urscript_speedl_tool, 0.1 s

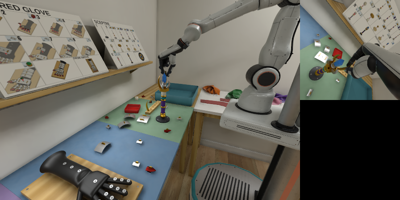R 105 185 919, 2 97 22, -93 -7 36, 0, tips 22 56 176, 24 78 179, 9 64 89, -14 61 80, -31 59 72. Base. Camera 1281, 0 37 93, 100 0 0

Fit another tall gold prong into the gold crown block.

speedl(in_tool([0.000, 0.000, 0.000, 0.00, 0.00, 0.00]), a=5)
rq_move(255)
set_thumb([0.000, 0.000, 0.000])
set_index([0.000, 0.000, 0.000])
set_middle([0.000, 0.000, 0.000])
set_ring([0.000, 0.000, 0.000])
set_little([0.000, 0.000, 0.000])
set_base([0.000, 0.000, 0.00])
